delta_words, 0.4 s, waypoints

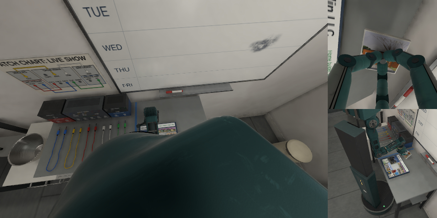R -91 753 336, -6 79 61, 7 -60 79, 5, tips 0 -9 151, 9 5 152, -10 6 151. Base. Head -39 63. Camera 1686, 0 89 46, 100 0 0

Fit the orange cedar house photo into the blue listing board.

R right 10 down 5 near 20 tipnear 9 cw 29 tipleft 13 open 32t500527480i463480464m537481466 B500500500
